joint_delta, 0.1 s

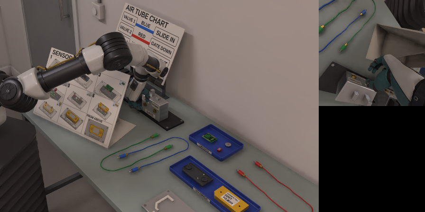R joints -39 128 81 -30 54 14, 487 -431 953, 54 -14 -83, -65 55 -52, 25, tips 15 26 124, 24 66 125, 6 67 125, -10 40 66, -21 39 60. Torso joints 305. Base. Camera -835 -943 1858, 80 27 -54, 34 -94 4

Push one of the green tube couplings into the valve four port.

R492512492464520437501t500500500i500500501m500501501r500500501l500500500
